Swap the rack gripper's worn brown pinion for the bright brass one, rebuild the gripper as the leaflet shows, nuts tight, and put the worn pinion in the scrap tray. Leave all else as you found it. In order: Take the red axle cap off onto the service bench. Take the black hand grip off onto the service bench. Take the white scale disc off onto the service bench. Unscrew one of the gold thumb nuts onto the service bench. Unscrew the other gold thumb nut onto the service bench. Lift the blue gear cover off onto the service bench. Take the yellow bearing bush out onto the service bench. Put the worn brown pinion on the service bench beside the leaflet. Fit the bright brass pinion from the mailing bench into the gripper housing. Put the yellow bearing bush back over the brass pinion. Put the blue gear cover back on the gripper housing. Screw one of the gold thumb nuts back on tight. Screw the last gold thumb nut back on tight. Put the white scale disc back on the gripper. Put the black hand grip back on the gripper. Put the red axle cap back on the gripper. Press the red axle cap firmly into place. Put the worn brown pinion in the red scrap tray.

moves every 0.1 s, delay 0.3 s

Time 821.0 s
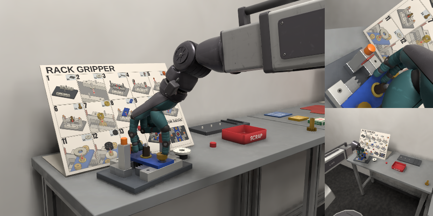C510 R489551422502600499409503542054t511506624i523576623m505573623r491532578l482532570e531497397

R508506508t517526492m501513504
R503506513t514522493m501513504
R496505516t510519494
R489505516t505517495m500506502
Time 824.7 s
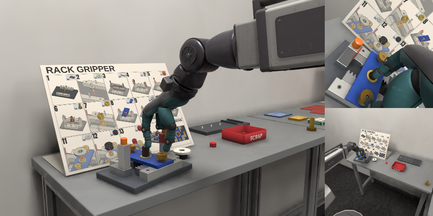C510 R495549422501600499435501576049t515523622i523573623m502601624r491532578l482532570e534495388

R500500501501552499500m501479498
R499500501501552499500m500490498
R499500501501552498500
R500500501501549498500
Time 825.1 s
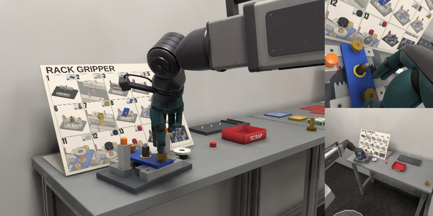C510 R496548421500600499494501600040t515522622i523573623m506582625r491532578l482532570e521495380

R500500501500533499500
R500500502500514499500
hold
R500500501
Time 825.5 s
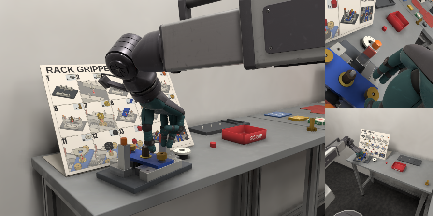C510 R496548421500600500567500574035t515523622i523573623m506573623r491532578l482532570e502495384

R500500500499501500500t500501500i501498500m500499500
R500502500499508500500t500503499i500497500m500498500
R501504501500516500500t501510497i500493499m500495499r500499497l501500498
R502506500500523500500t500501500i500499500m500499500r500499500l500501500
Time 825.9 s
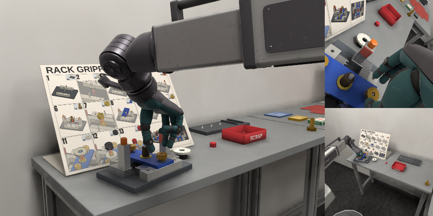C510 R496548421501600500572499570035t515523622i523573623m506573623r491532578l482532570e499496386

R503506499500527500500
R502507499499529500500r500500501
R502507500499529500500
R502506500499525499500
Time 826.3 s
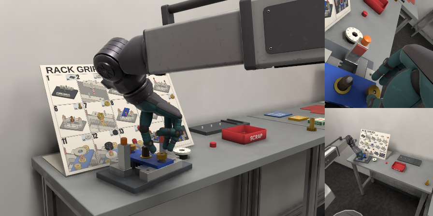C510 R496550420500600500587500549026t515528621i524568623m506569622r491531578l482532569e495497389

R502505500500521499500
R501504499500516500500
R501502500499511500500
R501501501499506500500
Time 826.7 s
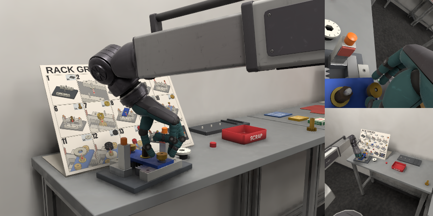C510 R497553420501600500599499513030t515525622i524570623m506570623r491531578l482533570e490499398

hold
hold
hold
R500500500500499500500t500504500i500496500m500497500
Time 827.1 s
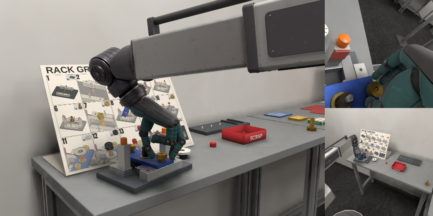C510 R497553420501600499600499499030t515525622i524570623m506570623r491531578l482533570e489500402

Rt500506500i500494500m500495500
R500500501500499500500i500493500
Rt500502500i500493499m500495500
R501500501500499500500t500500499i500494499m500495500
R501500501500498500500i500499500m500495500
R500500501500497501500m500495500
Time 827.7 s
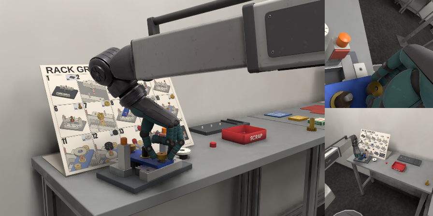C510 R497553419501600500600499500022t515528622i524565623m506566623r491531578l482533570e489500402

R500500501500494501500t501506498i499497499m500498499r500500499
R500500501500485500500t502517495i498491498m500493497r500499496l501499498
R500500501500475500500t502518495i498490498m500492496l502499496
R499500501500467500500t502520494i498489497m499491496r500499496
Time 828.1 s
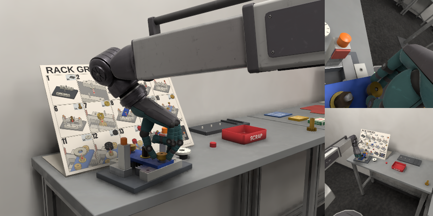C510 R497553419500600500600500502021t514527622i524563623m506562623r491531578l482533570e490500401

R500500501500464500500t502522492i498487497m499489495r500499496l502499496
R500500501500465500500t502524490i498486496m499488494r500499496l501499496
R500500501500469501500t502527489i498484496m500487494r500499496l501499496
R500500501501481501500t502528488m500487494r500499496l501499496
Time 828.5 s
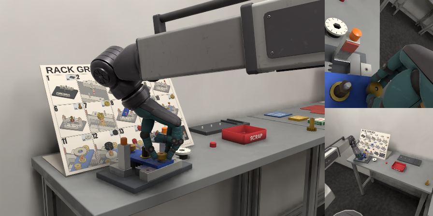C510 R497553419500600499594500534017t515530622i524562623m506561623r492530575l483532567e493500393

Rr500499496l501500496
R500500501500499500500r500499496
Rr500499496l500500498
hold
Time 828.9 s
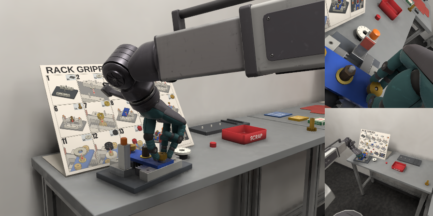C510 R497553420500600499572500570016t515530622i525560622m506561622r492529571l484530561e501500385

Rt502522491i497490497m500490495l500500499
Rt501508498i499496499m500497499r500501500l500501500
R500500501500499500500t500499500i500501500m500501500r500500501l500500501
R500500501500498500500
R500500501500498500500m500501500r500500501
Rt500500499i500501500
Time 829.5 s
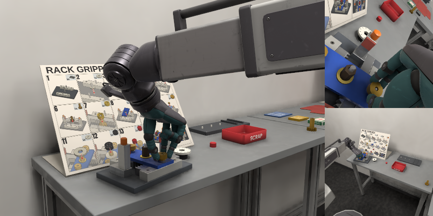C510 R497553420500600499571500570016t515529622i524561623m506561622r492528567l483531557e501500385

R500500501500499500500t500498500i500502501m500503500
R500501501t500494500i500508500m500507500r500501503l500500502
R502501501t500492500i499511500m500512500l500499505
R511500501t500494500i499509500m501509500r499502507l499501509
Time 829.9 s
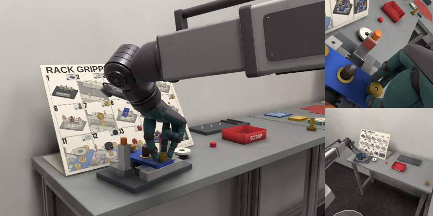C510 R497553420500600500570500572020t515528622i525563623m506563623r492528568l483530559e501500384

R520498502t500498500r500501503l499502506
R522499507m500501500r500501503l499502505
R517500513r500501503l500502504
R508501517t501503500l500501502
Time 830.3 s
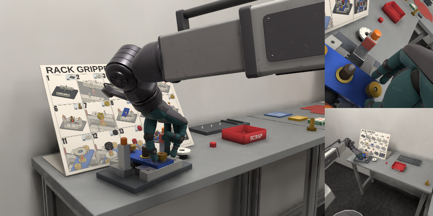C510 R498554420500600500569500572035t515521622i524572624m506572623r492529571l483530562e503500384

R500500518t503504500l500501502
R494500517t505504500
R488500514t508504500
R483501506t509500501l500500501
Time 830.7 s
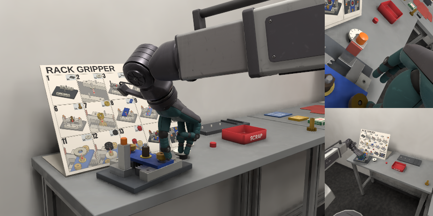C510 R506553424500600499569500572041t511518622i524574623m506575623r492531577l482532569e509499387

R482501498t507497501
R487501491t505494501
R493501487t501494501
R501501485t498493501
